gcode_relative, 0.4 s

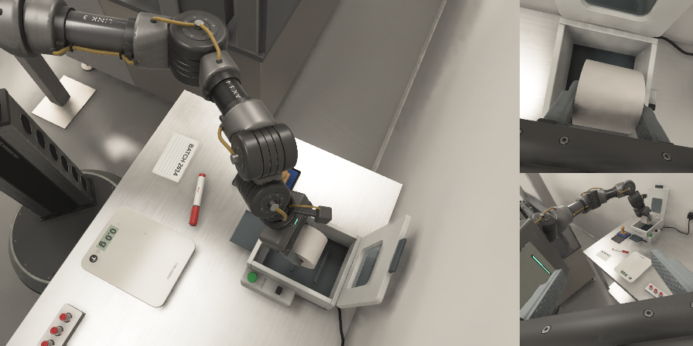R 407 -68 544, -19 92 -35, 98 19 -4, 110. L 535 711 145, 34 32 -88, 68 -73 0, 62. Camera 696 551 947, -39 15 -91, 32 95 2

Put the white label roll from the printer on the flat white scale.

T2 G91 G1 X-25.0 Y-70.1 Z13.4 A0.0 B-0.6 C-13.7 S51.9
